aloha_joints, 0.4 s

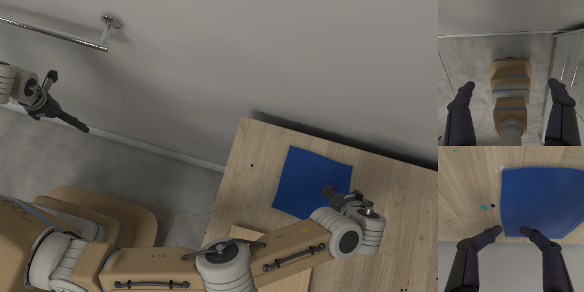R joints -21 118 -21 47 -24 57 7, 366 -768 948, 47 -1 -88, 3 100 0, 31, tips 0 -24 146, 0 23 147. L joints 116 -14 -96 79 -83 24 -87, 346 -18 898, 0 0 -100, 0 -100 0, 126, tips 0 75 146, 0 -74 147. Torso joints 390. Camera 120 -527 1905, 27 8 -96, 29 -96 0
[2.032, -0.236, -1.669, 1.375, -1.455, 0.420, -1.525, 1.00, 0.000, 0.075, 0.146, 0.000, -0.074, 0.147, -0.365, 2.055, -0.364, 0.817, -0.427, 0.993, 0.117, 0.24, 0.000, -0.024, 0.146, 0.000, 0.023, 0.147, 0.390]

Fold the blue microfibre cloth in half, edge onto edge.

[2.031, -0.236, -1.670, 1.375, -1.455, 0.419, -1.525, 1.00, 0.000, 0.075, 0.146, 0.000, -0.074, 0.147, -0.354, 2.040, -0.364, 0.847, -0.429, 0.958, 0.111, 0.25, 0.000, -0.024, 0.146, 0.000, 0.023, 0.147, 0.390]
